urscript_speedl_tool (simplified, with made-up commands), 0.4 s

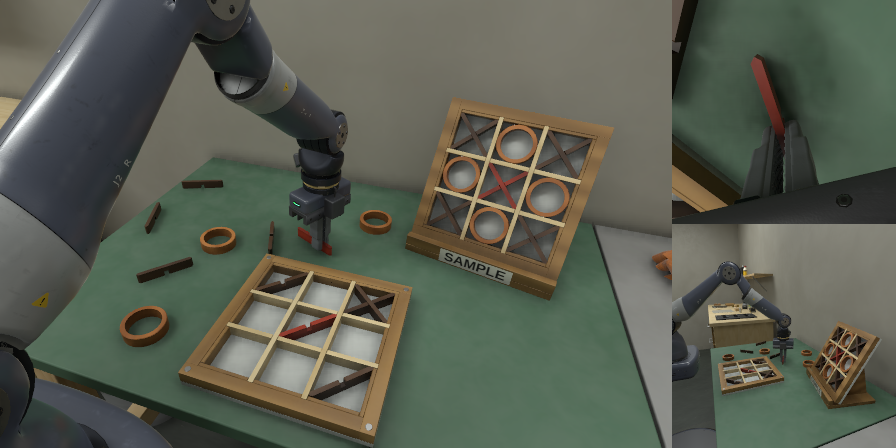R -19 485 644, -1 100 -1, 70 1 72, 6. Base. Camera 506, 1 57 82, 100 -2 0

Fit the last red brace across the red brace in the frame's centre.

speedl(in_tool([-0.050, -0.056, -0.111, 0.00, 0.02, 0.12]), a=5)
rq_move(255)
set_base([0.000, 0.000, 0.000])
